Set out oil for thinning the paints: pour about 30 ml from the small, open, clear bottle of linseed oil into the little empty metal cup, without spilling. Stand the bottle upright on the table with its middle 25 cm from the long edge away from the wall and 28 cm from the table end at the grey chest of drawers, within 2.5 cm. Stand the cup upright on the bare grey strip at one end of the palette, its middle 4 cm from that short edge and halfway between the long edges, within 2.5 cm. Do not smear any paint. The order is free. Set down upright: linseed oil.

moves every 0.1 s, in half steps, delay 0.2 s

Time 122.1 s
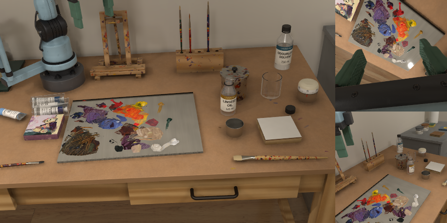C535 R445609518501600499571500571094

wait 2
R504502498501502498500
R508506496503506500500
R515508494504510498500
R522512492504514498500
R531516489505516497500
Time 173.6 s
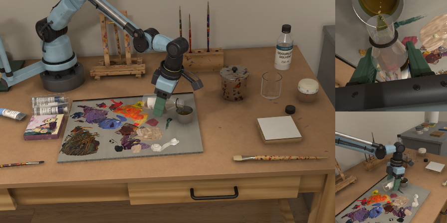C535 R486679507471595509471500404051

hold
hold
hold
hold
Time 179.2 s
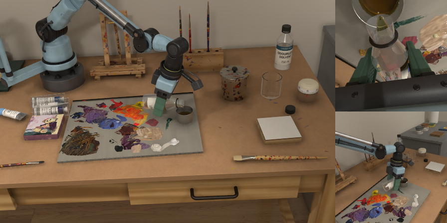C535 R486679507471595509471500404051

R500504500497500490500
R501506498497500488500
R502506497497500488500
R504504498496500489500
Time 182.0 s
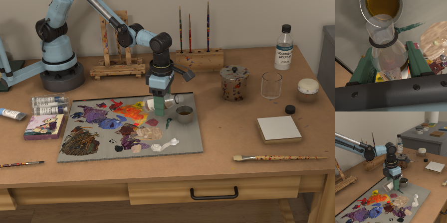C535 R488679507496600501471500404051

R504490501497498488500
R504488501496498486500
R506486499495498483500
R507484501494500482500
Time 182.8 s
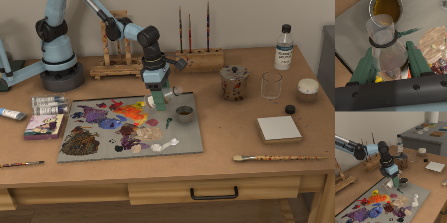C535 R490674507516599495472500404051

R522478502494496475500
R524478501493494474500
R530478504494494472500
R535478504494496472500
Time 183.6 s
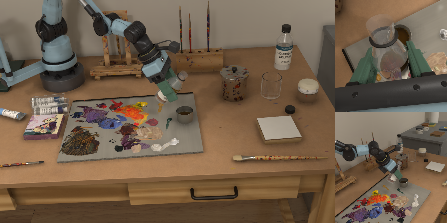C535 R501666508550586489478501403051

R552488503495496473500
R556490501495496473500
R558494500496496476500
R560496502496494476500
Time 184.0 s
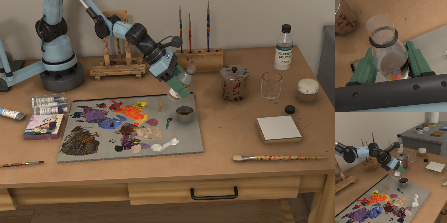C535 R511663509565575488481501402051

R560498502496496476500
R561498500497496478500
R561500500497496478500
R562504498496496479500
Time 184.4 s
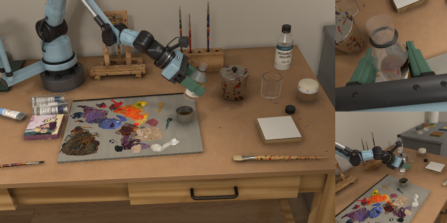C535 R523662509576564488484500401051

R561506497498498480500
R561508494498500480500
R561510494498500480500
R558512495498500483500
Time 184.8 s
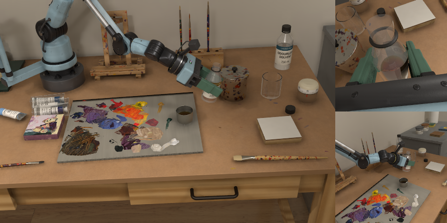C535 R535663508585552489486501401051

R555514495498500486500
R549516496498500486500
R544516496499500489500
R539514495497500490500
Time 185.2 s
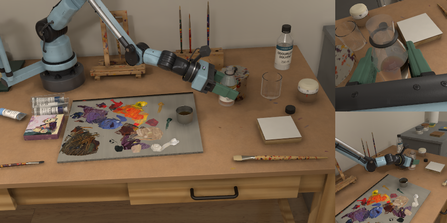C535 R547666507590542488487501401051

R532514495499500494500
R527516495
R522516497
R520516498
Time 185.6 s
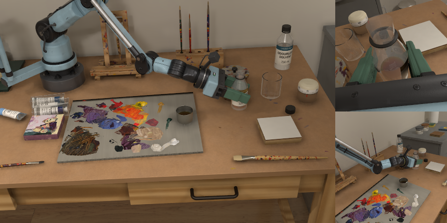C535 R554669506592537488487501401051

R514516498
R511514499
R507514501
R504512501
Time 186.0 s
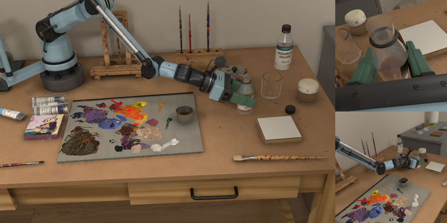C535 R558672506592537488487501401051

R503512500
R503510500
R501508498
R500506500
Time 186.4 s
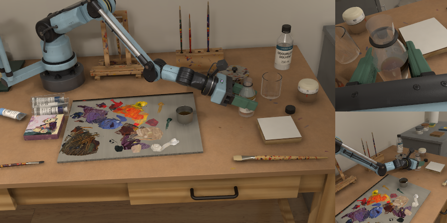C535 R559675506592537488487501401051

hold
R500502500
hold
hold
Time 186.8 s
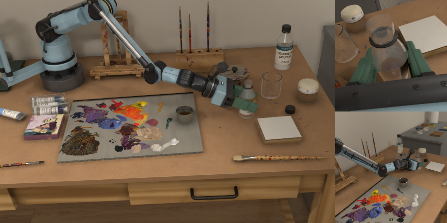C535 R559676506592537488487501401051

R500500500498500499522
hold
hold
hold
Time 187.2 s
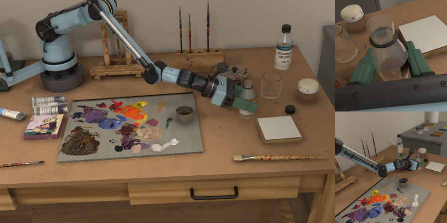C535 R559676506592536488487500401051

hold
hold
hold
hold
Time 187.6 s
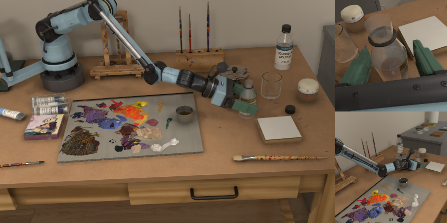C535 R559676506592536488487500401073

R497500500
R494500501
R489498501
R484496500
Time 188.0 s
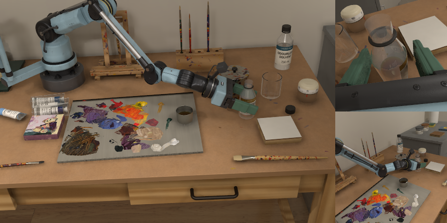C535 R559676506592536488487500401073

R478494503
R473494505
R468490505
R466486504
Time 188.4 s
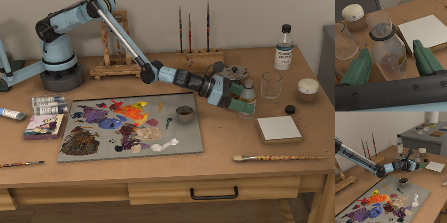C535 R555675506592536488487500401073

R465480503
R463476504
R465472506
R467468507
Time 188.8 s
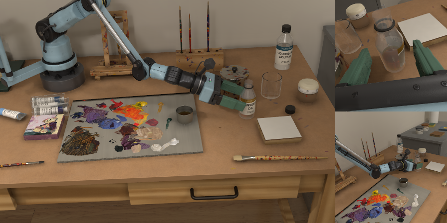C535 R548672507592536487486500401073

R469464504
R470462502
R473458502
R476452504500500500521
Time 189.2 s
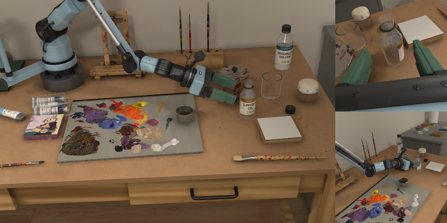C535 R541666508592536488487500401073

R479450504
R483450502
R486454502
R489460501
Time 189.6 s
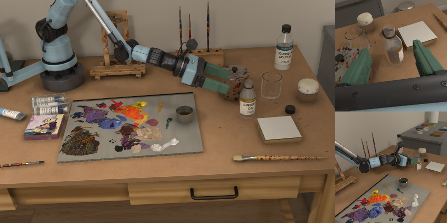C535 R537656509592536488487500401077

R492466501
R494472501
R497480500
R499488502
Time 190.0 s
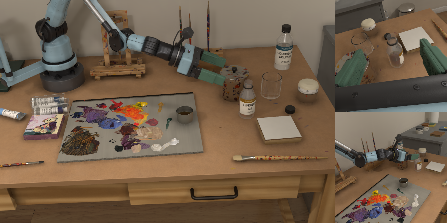C535 R535648509592536488487500401094

R500494500
hold
hold
R500500500
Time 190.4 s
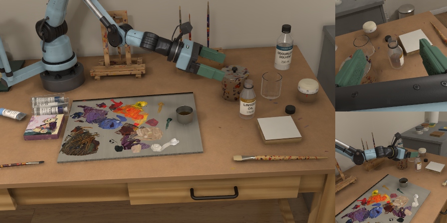C535 R534646509592536488487500401094

hold
hold
hold
hold
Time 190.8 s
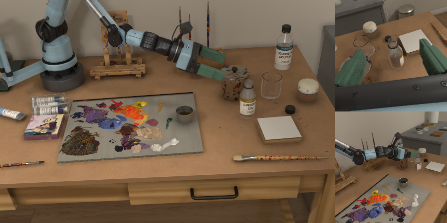C535 R534646509592536488487500401094

hold
hold
hold
hold
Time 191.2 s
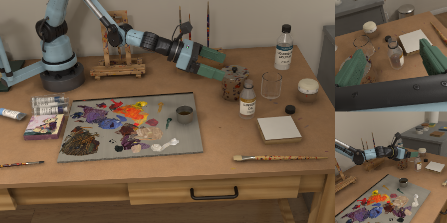C535 R534646509592536488487500401094

hold
hold
hold
hold
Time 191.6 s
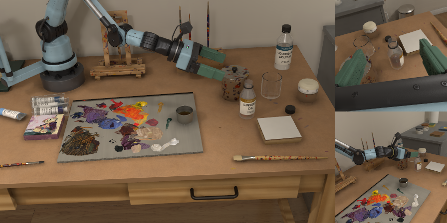C535 R534646509592536488487500401094

hold
hold
hold
hold
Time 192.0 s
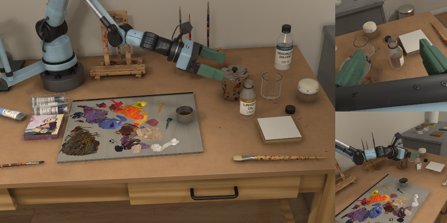C535 R534646509592536488487500401094

done
